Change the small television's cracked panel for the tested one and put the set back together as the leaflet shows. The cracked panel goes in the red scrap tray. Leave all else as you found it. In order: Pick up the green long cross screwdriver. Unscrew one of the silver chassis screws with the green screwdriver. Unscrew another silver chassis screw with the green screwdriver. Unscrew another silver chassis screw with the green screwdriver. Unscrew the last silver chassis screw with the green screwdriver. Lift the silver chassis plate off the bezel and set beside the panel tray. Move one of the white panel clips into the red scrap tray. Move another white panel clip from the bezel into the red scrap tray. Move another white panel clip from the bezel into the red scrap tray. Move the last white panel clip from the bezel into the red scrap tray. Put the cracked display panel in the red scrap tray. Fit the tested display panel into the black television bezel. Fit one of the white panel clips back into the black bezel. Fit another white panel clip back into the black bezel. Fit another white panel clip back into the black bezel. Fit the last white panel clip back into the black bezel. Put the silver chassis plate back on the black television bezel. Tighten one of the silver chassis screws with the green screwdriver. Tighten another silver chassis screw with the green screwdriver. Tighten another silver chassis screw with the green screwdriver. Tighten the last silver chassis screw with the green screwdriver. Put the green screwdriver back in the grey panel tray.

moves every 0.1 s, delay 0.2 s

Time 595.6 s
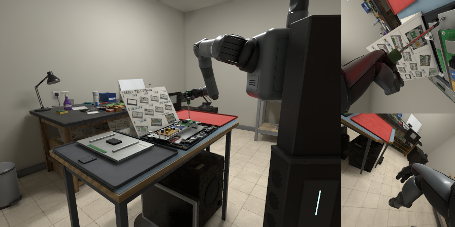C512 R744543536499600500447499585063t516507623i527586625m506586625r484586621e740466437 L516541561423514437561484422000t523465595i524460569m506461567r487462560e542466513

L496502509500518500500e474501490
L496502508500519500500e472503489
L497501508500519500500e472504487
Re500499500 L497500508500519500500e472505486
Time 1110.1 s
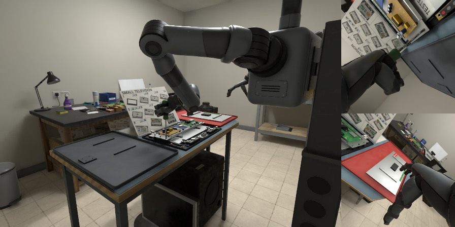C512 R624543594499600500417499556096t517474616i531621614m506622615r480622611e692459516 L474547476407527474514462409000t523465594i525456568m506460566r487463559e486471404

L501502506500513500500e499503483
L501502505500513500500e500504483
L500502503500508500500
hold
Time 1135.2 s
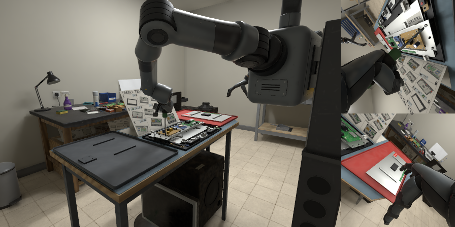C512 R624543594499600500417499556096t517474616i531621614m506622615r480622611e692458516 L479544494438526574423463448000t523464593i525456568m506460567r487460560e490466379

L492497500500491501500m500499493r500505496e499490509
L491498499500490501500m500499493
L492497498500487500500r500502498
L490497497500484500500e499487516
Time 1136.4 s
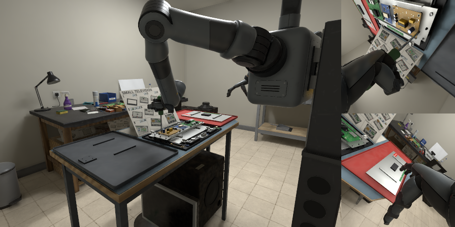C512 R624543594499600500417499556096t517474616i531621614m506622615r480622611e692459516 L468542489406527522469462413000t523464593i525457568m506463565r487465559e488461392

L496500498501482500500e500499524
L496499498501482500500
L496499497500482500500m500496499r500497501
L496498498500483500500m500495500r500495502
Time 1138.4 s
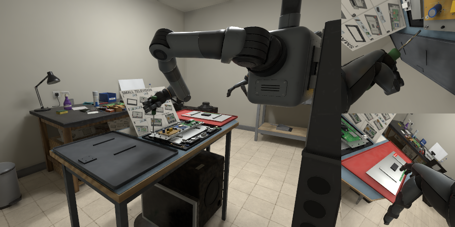C512 R624543594499600500417499556096t517474616i531621614m506622615r480622611e692458516 L465543478448526419572462442000t523465593i525457568m506462566r487465558e492472429

L501500500500498500500
hold
L500500500
hold
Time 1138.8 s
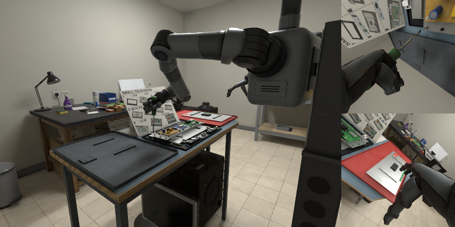C512 R624543594499600500417499556096t517474616i531621614m506622615r480622611e693459516 L466544478453526416575462446000t523465593i525457568m506462566r487464558e493473431

L500500500500500499500
L500500500500501498500
L500500499500501497500
L500501499499501496500
L500501499499501496500
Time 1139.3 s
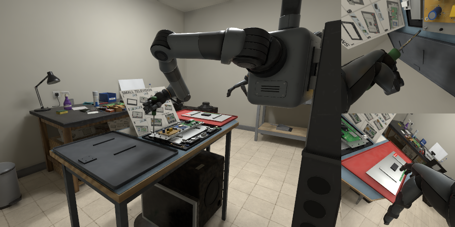C512 R624543594499600500417499556096t517474616i531621614m506622615r480622611e693459516 L466544478453527416574460446000t523464593i525457568m506462566r487464558e493473430

hold
hold
L500501500
L501503500
L501504500
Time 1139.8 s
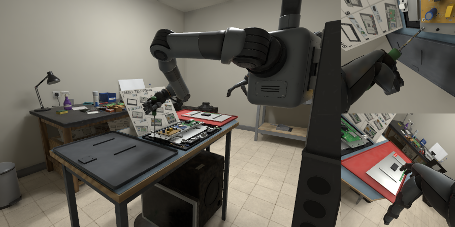C512 R624543594499600500417499556096t517474616i531621614m506622615r480622611e693459516 L466544478453528416572457445000t523464593i525457568m506462566r487464558e493472429

L500503500
L500503500
L501503500
hold
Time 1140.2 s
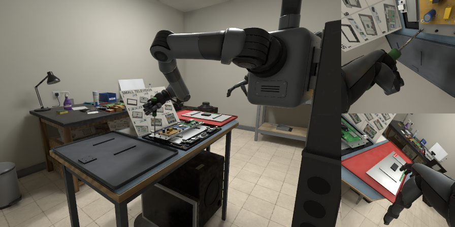C512 R624543594499600500417499556096t517474616i531621614m506622615r480622611e693459516 L466546478453528416572457445000t523464593i525457568m506462566r487464558e493473430

hold
hold
L500503500
L500503500499501500500
L499503500499503500500
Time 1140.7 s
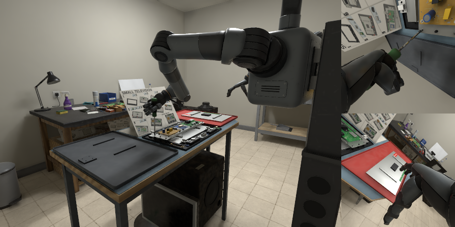C512 R624543594499600500417499556096t517474616i531621614m506622615r480622611e692459516 L466546478453528416572457445000t523464593i525457568m506462565r487465558e493474430

L498503501499505500500
L497503502499507500500
L497503502499509500500
L497503502499511500500
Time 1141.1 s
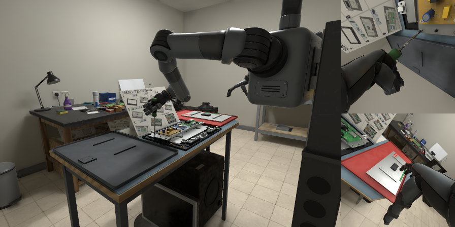C512 R624543594499600500417499556096t517474616i531621614m506622615r480622611e692459516 L466546478449528419569457441000t523464593i525457568m506462565r487465558e493473429

L496503503499512500500
L495503505499515500500
L495503507499518500500
L495503507499519500500e497492490
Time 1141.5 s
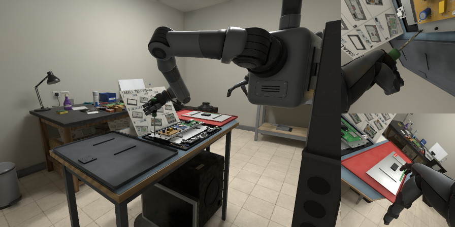C512 R624543594499600500417499556096t517474616i531621614m506622615r480622611e692459516 L463546480436528429558457431000t523464593i525457568m506462565r487465558e491471426

L495503507500519500500e497491489
L496503508500520500500
L498502508500520500500
L499502508500519501500
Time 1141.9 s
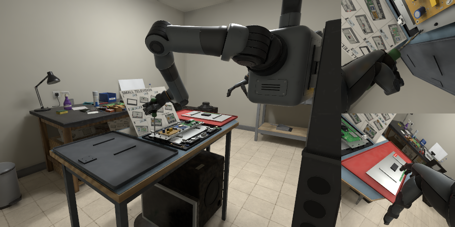C512 R624543594499600500417499556096t517474616i531621614m506622615r480622611e692458516 L460547484418528450536457417000t523464594i525457568m506462565r487465558e490468421

L499502508500519501500
L499502509499520500500e496503479
L499502509499520500500e496505476
L500502508500520500500
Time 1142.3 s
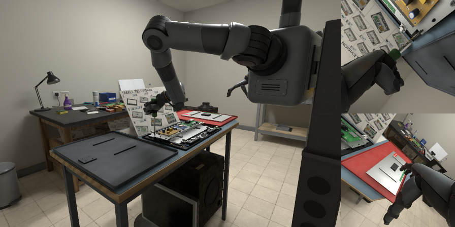C512 R624543594499600500417499556096t517474616i531621614m506622615r480622611e692458516 L459546489407528475511457411000t523464594i525457568m506463565r487465558e488466414

L501502508501519500500
L502502509500519500500
L502502509500520500500
L503501508500520500500
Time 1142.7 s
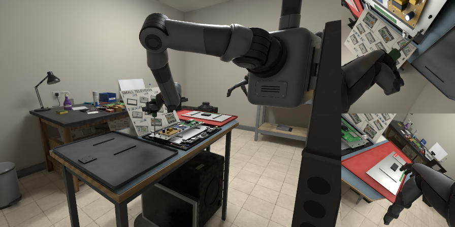C512 R624543594499600500417499556096t517474616i531621614m506622615r480622611e693459516 L458546494404527502485457411000t523464594i525457568m506463565r487465558e487467404

L504501507500520500500
L504501508501520500500e500503485
L505502508501518499500
L503502504500511499500
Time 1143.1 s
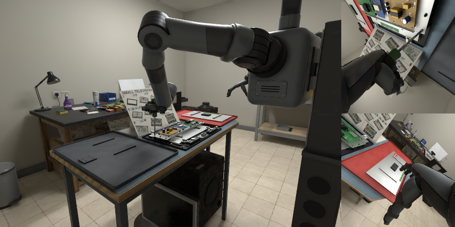C512 R624543594499600500417499556096t517474616i531621614m506622615r480622611e693459516 L460546499409527530460456419000t523464594i525457568m506463565r487465558e487467397

hold
hold
hold
L503501502501508500500
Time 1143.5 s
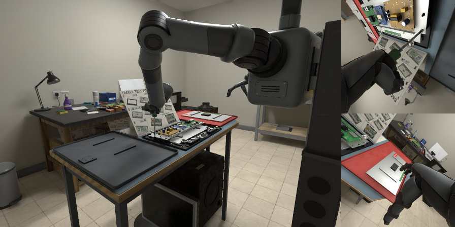C512 R624543594499600500417499556096t517474616i531621614m506622615r480622611e693459516 L461546501414527543449456426000t523464594i525457568m506463565r487465558e487468393

L506501505501515500500
L505502504500515499500
L504502503500512499500
L505502504500510499500
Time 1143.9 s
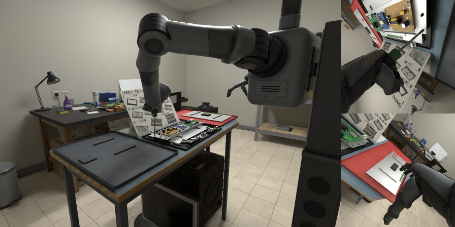C512 R624543594499600500417499556096t517474616i531621614m506622615r480622611e693459516 L463546503421527554440456433000t523464594i525457568m506463565r487464558e487471390

L504503503500510499500
L504502502500510499500
L503502500500509500500
L503502501501509500500
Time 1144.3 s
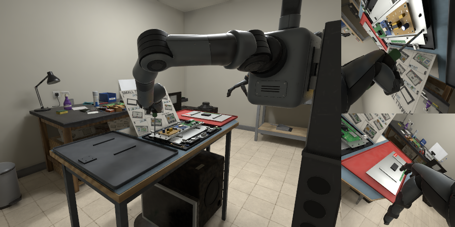C512 R624543594499600500417499556096t517474616i531621614m506622615r480622611e693459516 L464547505430528566429456444000t523464594i525457568m506463565r487465558e487482383

L505502502501511499500
L506502502501515499500
R499500500 L507502503501518499500
R500500500 L509502503501519500500
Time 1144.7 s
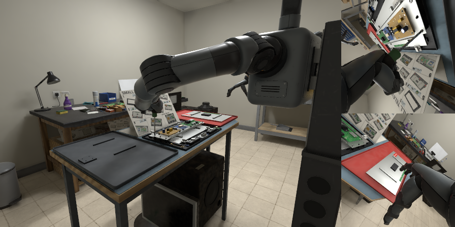C512 R624543594499600500417499556096t517474616i531621614m506622615r480622611e693459516 L466547506442528577421456457000t523464594i525457568m506463565r487465558e490498378

L510502503501519500500
L509502502501519499500
L509502502500519499500
L509502501500519499500
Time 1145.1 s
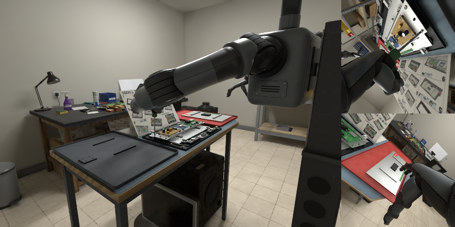C512 R624543594499600500417499556096t517474616i531621614m506622615r480622611e693459516 L471547508466528590412456481000t523464594i525457568m506463565r487465558e493508379

L509502501500520499500
L508502500500519499500
L509502499501519499500
L509502498501519500500
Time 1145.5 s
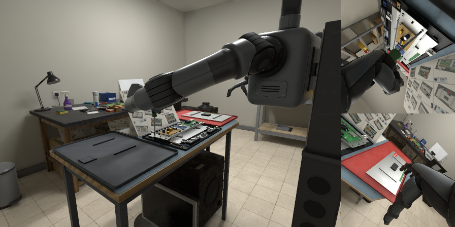C512 R624543594499600500417499556096t517474616i531621614m506622615r480622611e693459516 L476547509494528596410456507000t523464594i525457568m506463565r487465558e492510386

L509502497500519500500
L508502497500519499500
L507502496500519499500
L507502496500519499500
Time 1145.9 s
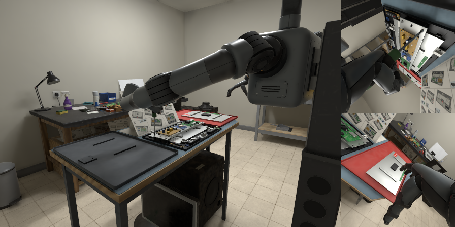C512 R624543594499600500417499556096t517474616i531621614m506622615r480622611e693459516 L481547508521528594416456532000t523464594i525457568m506463565r487465558e491510394

L507502495500519499500
L507501495500519499500
L506501496500516499500
L503501498500509499500
